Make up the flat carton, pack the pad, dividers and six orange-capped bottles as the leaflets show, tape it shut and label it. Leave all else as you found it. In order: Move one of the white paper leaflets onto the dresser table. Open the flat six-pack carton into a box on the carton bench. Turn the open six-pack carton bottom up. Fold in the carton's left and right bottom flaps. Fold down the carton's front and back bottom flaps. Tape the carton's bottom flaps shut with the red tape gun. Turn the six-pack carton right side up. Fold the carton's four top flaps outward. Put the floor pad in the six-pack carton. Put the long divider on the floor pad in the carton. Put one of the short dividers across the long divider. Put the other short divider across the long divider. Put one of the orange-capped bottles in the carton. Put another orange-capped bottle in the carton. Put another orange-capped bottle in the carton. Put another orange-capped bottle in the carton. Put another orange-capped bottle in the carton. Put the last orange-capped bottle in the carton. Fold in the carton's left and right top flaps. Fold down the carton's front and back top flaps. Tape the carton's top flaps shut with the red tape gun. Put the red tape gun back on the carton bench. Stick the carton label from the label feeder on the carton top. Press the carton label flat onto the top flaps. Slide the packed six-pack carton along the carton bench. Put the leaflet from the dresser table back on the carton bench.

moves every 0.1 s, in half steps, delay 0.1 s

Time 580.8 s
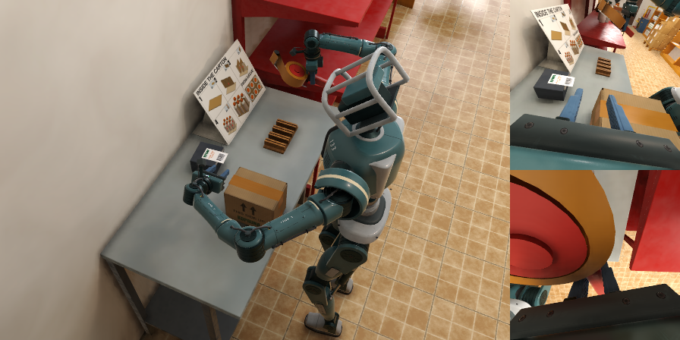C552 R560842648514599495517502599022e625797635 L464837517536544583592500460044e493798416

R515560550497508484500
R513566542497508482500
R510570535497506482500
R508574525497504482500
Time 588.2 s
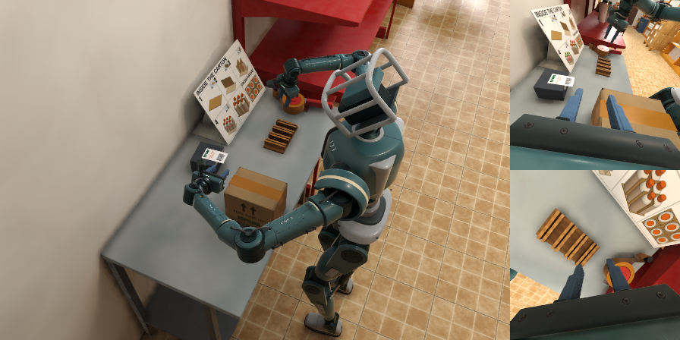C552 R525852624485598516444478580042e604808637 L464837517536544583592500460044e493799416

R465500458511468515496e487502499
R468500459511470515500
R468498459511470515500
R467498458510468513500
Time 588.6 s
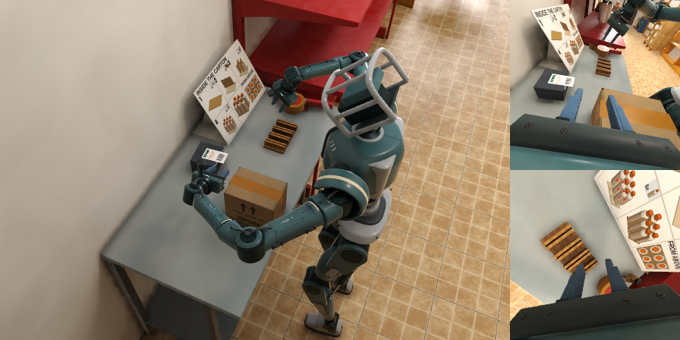C552 R518853615471594518431466564037e601809637 L464837517536544583592500460044e493799416

R466498456510468513500
R466498456511468515500
R467500458511468515497
R466500456511468515507
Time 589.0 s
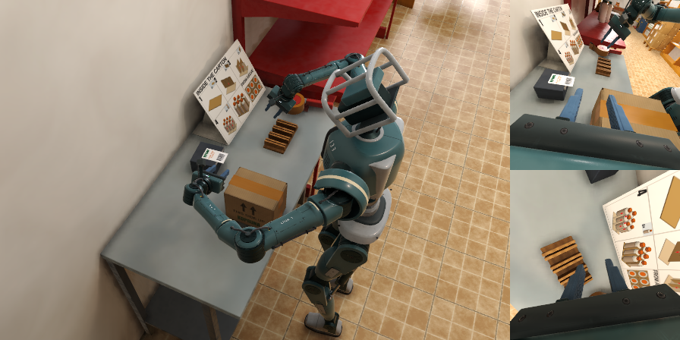C552 R511852606457589517422454543037e598811636 L464837517536544583592500460044e493799416

R463500453511470517507
R459502450513472521500
R458508446514476522500
R453516444513482525500e465528489
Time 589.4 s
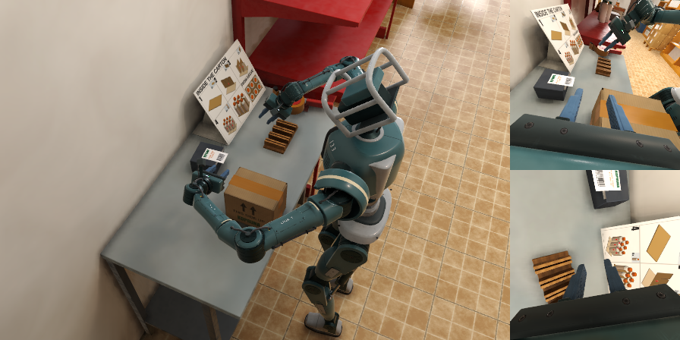C552 R503853596443581514422441521033e592816634 L464837517536544583592500460044e493799416

R447520442511488530496
R445522441510496535500
R447524442508502536500
R448528444508506536500
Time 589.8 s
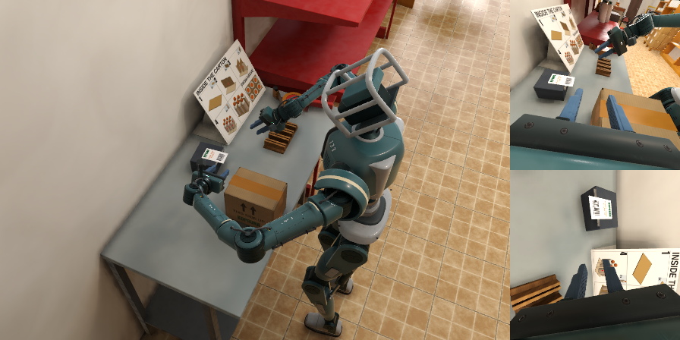C552 R492857584425565516436424511029e583826629 L464837517536544583592500460044e493799416

R449528446508508536497
R450528443508508536500
R453528444508506536500
R457526449508506534500e464554441
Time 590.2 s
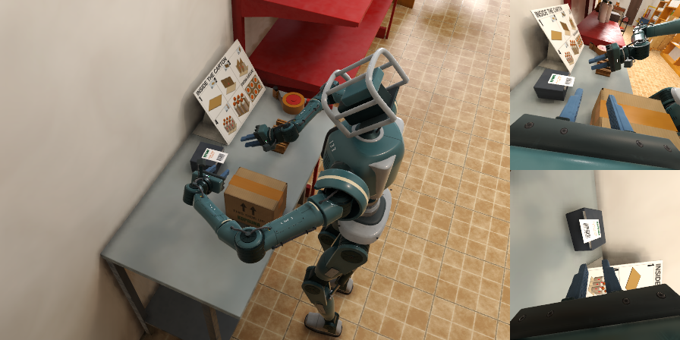C552 R481864572412543523458410508026e574841617 L464837517536544583592500460044e493799416

R462524455506506530500
R467518464504504524500
R476512473503504518503
R487508486
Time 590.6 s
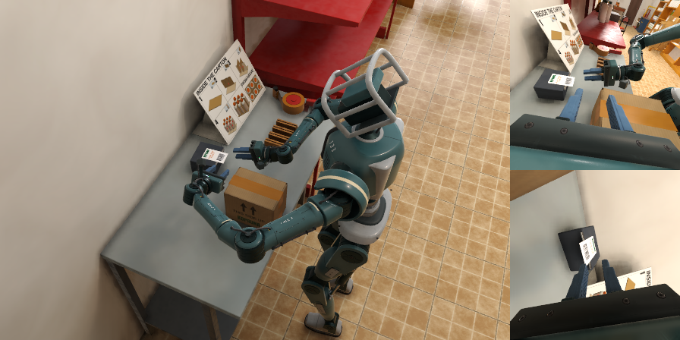C552 R473868563407523527477403506027e569849607 L464837517536544583592500460044e493799416

R496502495502500504495
hold
hold
hold
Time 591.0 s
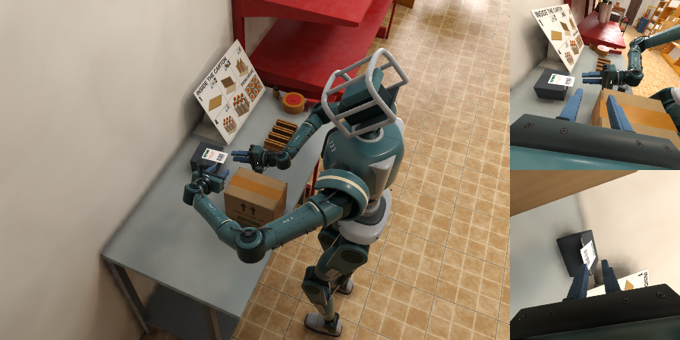C552 R472869561406520528480402505024e568849606 L464837517536544583592500460044e493799416

hold
R499506503501502502500
R497512503502502504500
R495522504500502506503
R493526505502502510500
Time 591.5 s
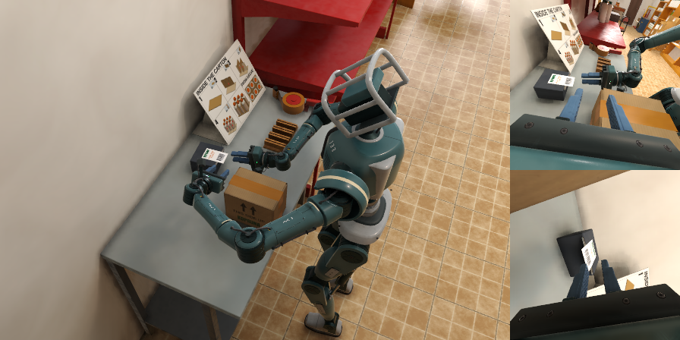C552 R472871562406518529483402505027e569850605 L464837517536544583592500460044e493799416

R493528505503504512495
R493524503505504511500
R494520502503502507500
R497514503502502506500
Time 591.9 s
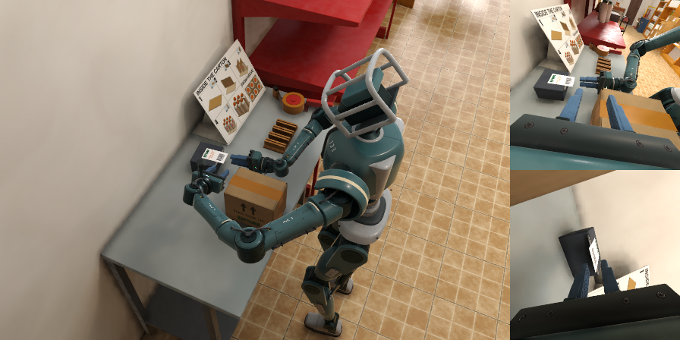C552 R470877563406510532490400502022e569853601 L464837517536544583592500460044e493799416

R499508503
hold
hold
R498500501
R494500502
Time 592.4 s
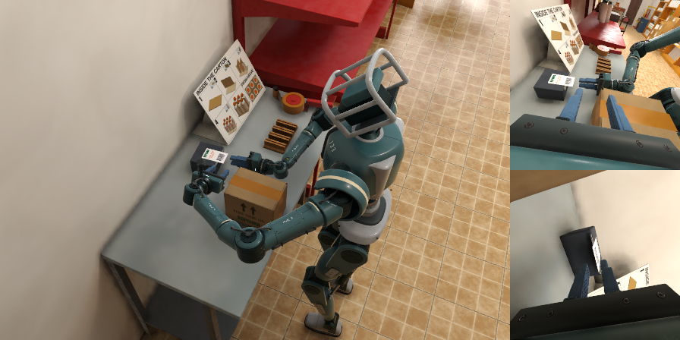C552 R470878563406509532492400502022e569854600 L464837517536544583592500460044e493799416

R490500502
R488500503
R489500505498500501503
R489500505
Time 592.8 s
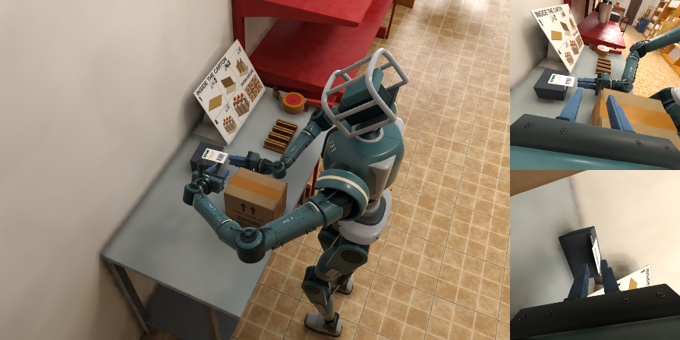C552 R468878564406509532492400502025e568853600 L464837517536544583592500460044e493799416

R489500505500500500495
R489500505
R489500505e490492502
R488500503
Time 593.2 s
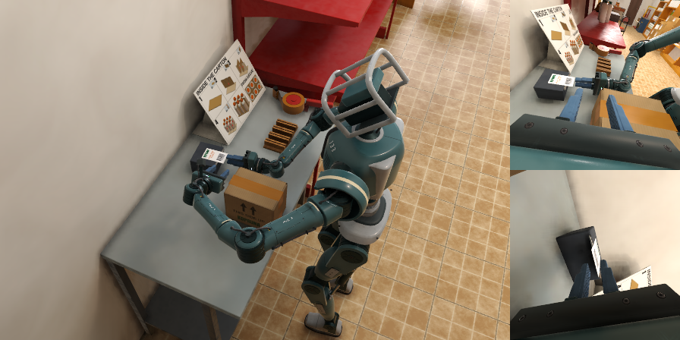C552 R465878565406508532492400503020e566853600 L464837517536544583592500460044e493799416

R488500503
R489500505
R489500505
R488500503500500500503
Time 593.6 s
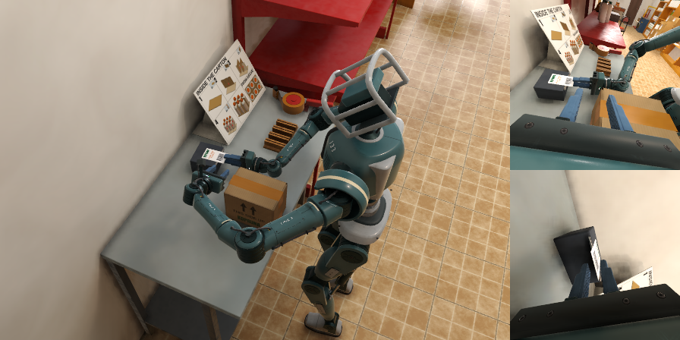C552 R463878566406509532492400502020e565852599 L464837517536544583592500460044e493799416

R488500503
R489500505
R489500505500500500496
R491500504
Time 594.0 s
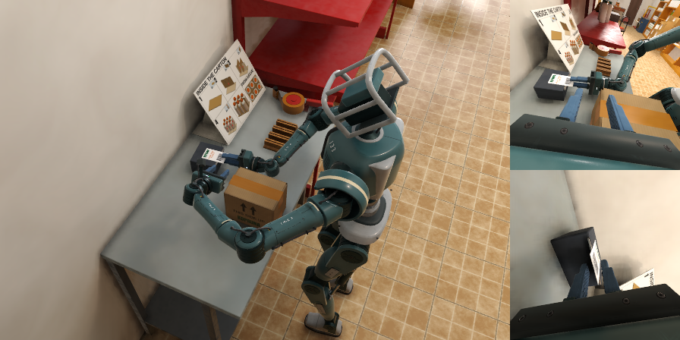C552 R460878567406508532492400502021e563851598 L464837517536544583592500460044e493799416

hold
hold
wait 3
R500502500500500500489
hold
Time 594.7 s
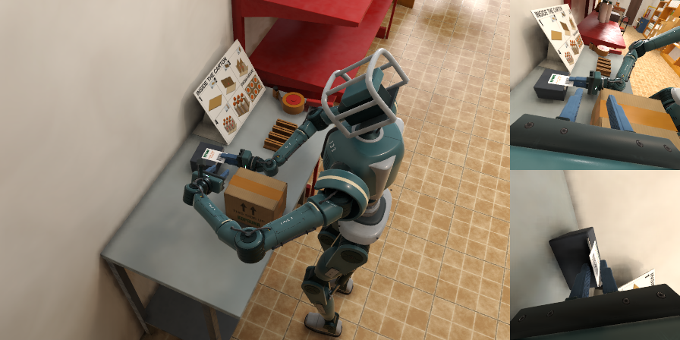C552 R460878567406508532492400502014e563851598 L464837517536544583592500460044e493799416

hold
hold
R500500500500500500494
hold
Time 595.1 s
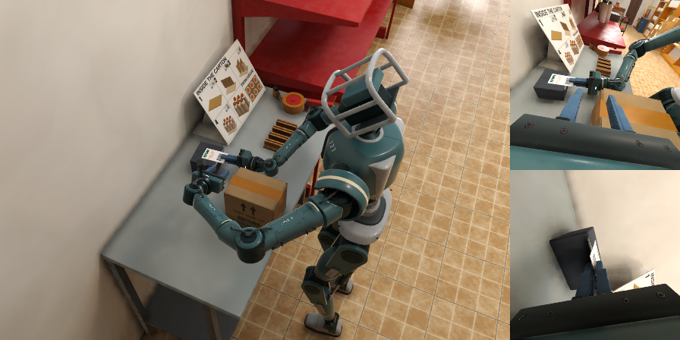C552 R460877567406508532492400502001e563851598 L464837517536544583592500460044e493799416

R500504500
hold
hold
hold
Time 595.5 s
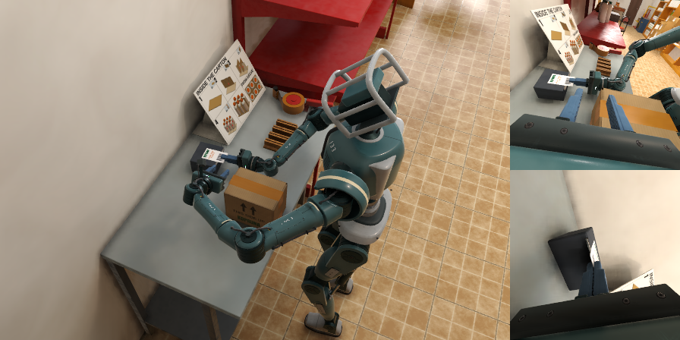C552 R460877567406508532493400502000e563851598 L464837517536544583592500460044e493799416

hold
R500500500498500494500
R502498499497498493500
R500494500496498491500
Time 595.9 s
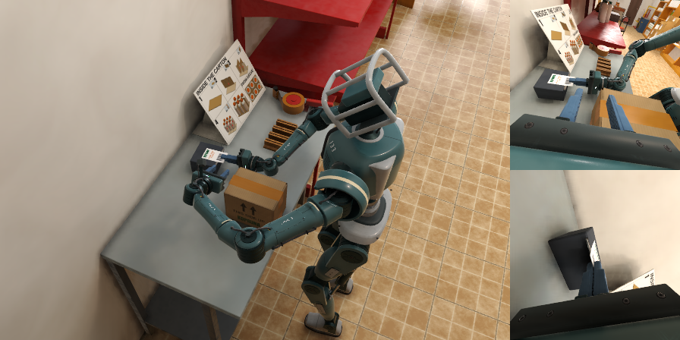C552 R460877567406511532490401503000e563851599 L464837517536544583592500460044e493800416

R499490498496500491500
R499488498497500493500
R500490500497498493500
R500490500498498494500
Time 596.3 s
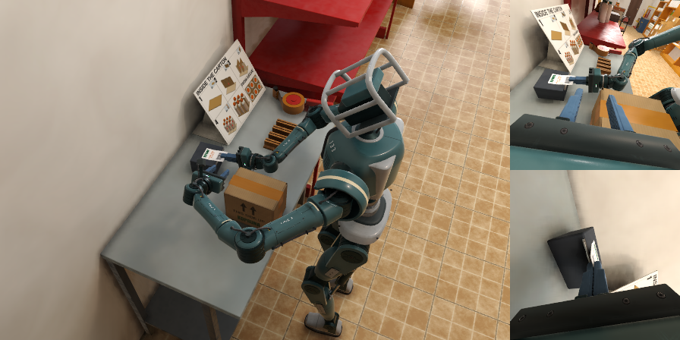C552 R460875567407517532484401505000e563849600 L464837517536544583592500460044e493799416

R498488501498500494500
R498490501498500494500
R498490501
R498490501499500498500
